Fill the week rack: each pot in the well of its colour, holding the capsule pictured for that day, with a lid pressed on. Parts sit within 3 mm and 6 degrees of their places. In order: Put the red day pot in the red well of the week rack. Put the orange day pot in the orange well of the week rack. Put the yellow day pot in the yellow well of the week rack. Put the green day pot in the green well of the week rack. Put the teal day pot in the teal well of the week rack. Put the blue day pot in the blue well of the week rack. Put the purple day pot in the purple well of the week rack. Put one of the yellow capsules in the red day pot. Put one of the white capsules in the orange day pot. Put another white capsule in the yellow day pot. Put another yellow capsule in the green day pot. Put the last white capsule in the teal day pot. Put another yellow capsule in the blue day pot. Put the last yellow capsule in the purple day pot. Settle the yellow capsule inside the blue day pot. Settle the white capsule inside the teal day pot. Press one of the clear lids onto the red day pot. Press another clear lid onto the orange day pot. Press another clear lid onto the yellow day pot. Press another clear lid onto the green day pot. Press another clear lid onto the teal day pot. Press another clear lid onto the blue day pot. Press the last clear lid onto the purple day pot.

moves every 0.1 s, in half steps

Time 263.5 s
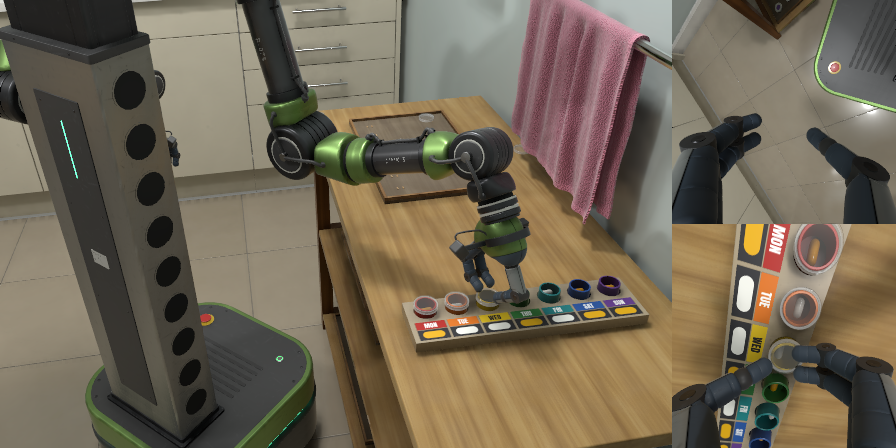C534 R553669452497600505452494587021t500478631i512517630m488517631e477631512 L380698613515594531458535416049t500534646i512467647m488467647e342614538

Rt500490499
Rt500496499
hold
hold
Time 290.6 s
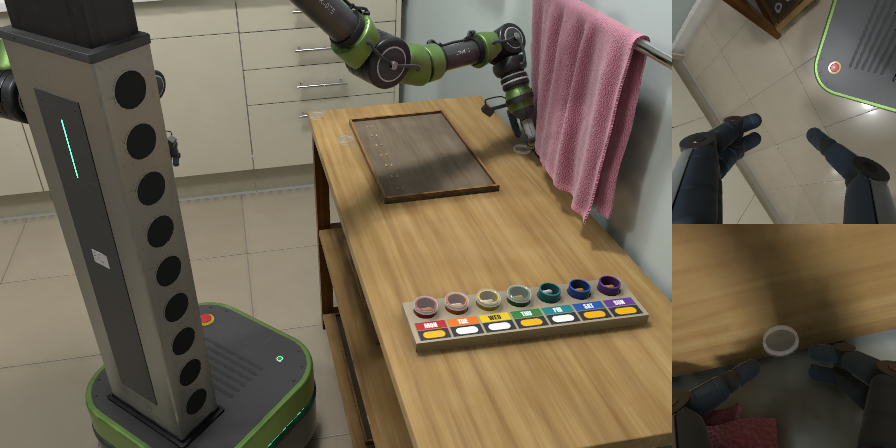C534 R602675595530595511492492599046t500468630i512531631m488531631e512608560 L380698614515594531458534416049t500534646i512467647m488467647e342614538

R498534498
R498528498
R498520498
hold
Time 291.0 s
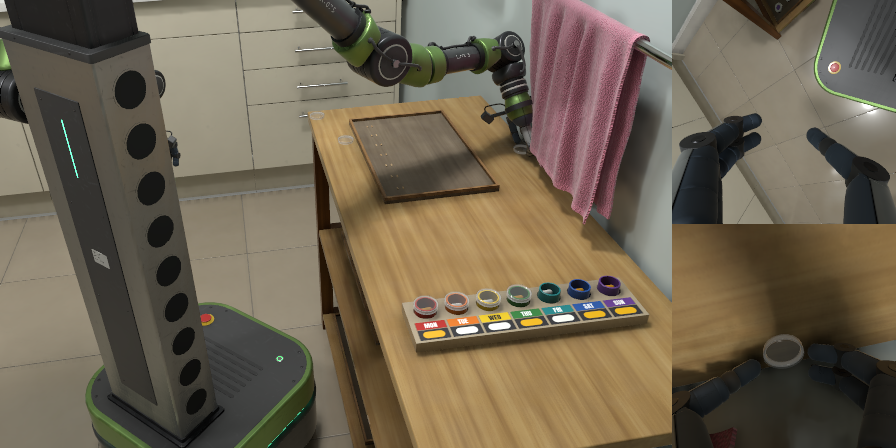C534 R602678595530595510492492599045t500469629i512531631m488531631e513608561 L380698614515594531458534416049t500534646i512467647m488467647e342614538

R498510500
Rt500498501
R498508502502500502500t500503501i500496500m500496500
Rt500504501i500495500m500495500
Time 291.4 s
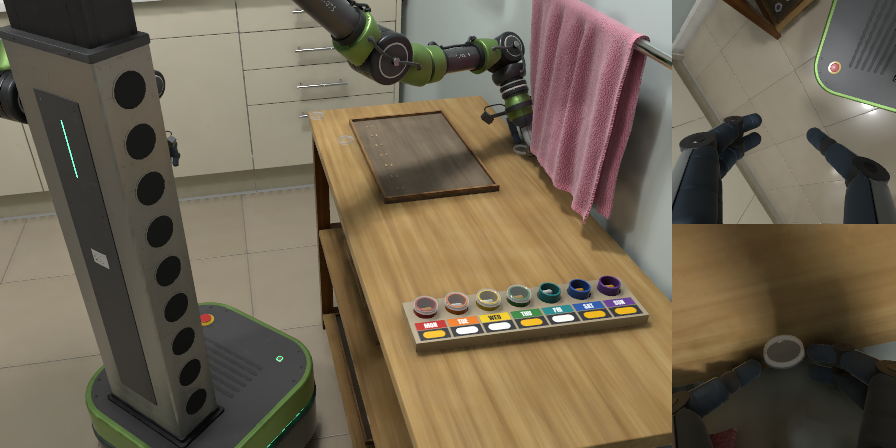C534 R603678595530595510492492599042t500470629i512529631m488529631e513607561 L379698614515594531458535416049t500534646i512467647m488467647e342614538

Ri500495500m500495500
Rt500504501i500495500m500495500
Rt500504501i500495500m500495500
Rt500504501i500495500m500495500
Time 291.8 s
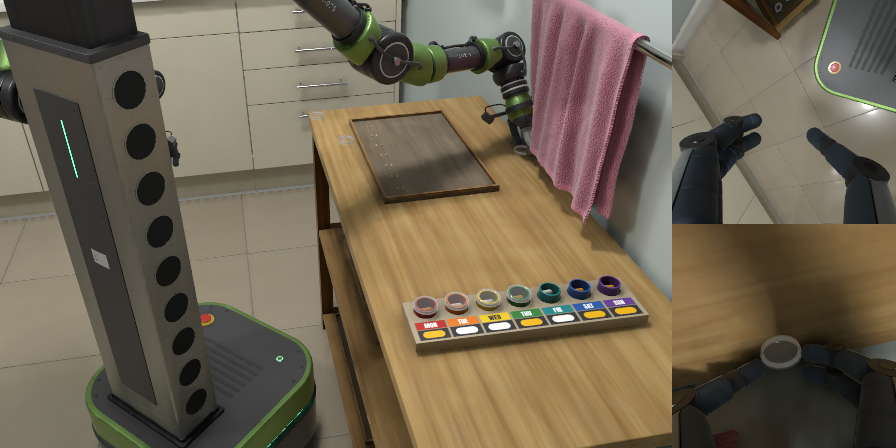C534 R603679595530595510492492599033t500474629i512524631m488523630e513607561 L380698614515594531458535416049t500534646i512467647m488467647e342614538

Rt500498501i500500499m500495500
R494506501i500501499m500495500
R489506502m500495500
R479504505t500499501m500495500
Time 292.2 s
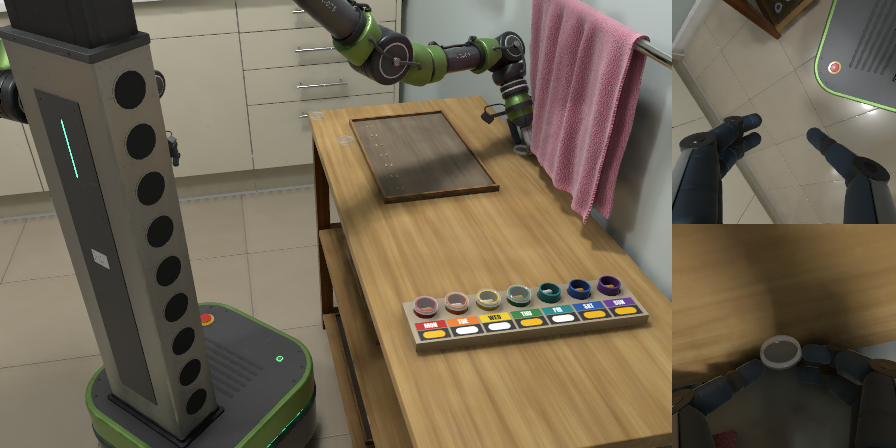C534 R602678595530595510492492599032t500473628i512525630m488518630e513607561 L380698614515594531458534416049t500534646i512467647m488467647e342614538

R468504507m500495500
R458504509m500495500
R452504510m500495500
R445504513m500495500
